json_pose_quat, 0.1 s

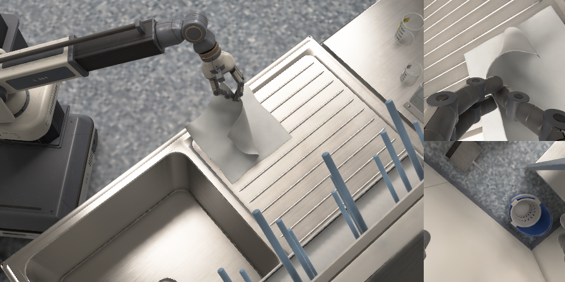R 629 23 1023, 0 0 -100, 0 100 0, 126, tips 0 -75 146, 12 74 147, -12 74 147. L 43 884 1057, 33 49 -81, 33 -86 -38, 0, tips 0 9 145, 12 0 146, -12 -3 146. Camera 808 888 2418, -41 -4 -91, -9 100 0
{"right": {"position": [0.629, 0.023, 1.023], "rotation": [0.001, 0.000, -1.000, 0.001], "gripper": 0.126, "thumb": [0.000, -0.075, 0.146], "index": [0.012, 0.074, 0.147], "middle": [-0.012, 0.074, 0.147]}, "left": {"position": [0.043, 0.884, 1.057], "rotation": [0.230, -0.943, -0.123, -0.206], "gripper": 0.000, "thumb": [0.000, 0.009, 0.145], "index": [0.012, 0.000, 0.146], "middle": [-0.012, -0.003, 0.146]}}

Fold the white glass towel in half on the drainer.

{"right": {"rotation": [0.000, 0.000, -1.000, 0.000]}, "left": {"position": [0.035, 0.892, 1.041], "rotation": [0.229, -0.942, -0.124, -0.211], "thumb": [0.000, 0.004, 0.143], "index": [0.012, 0.004, 0.145], "middle": [-0.012, 0.002, 0.144]}}
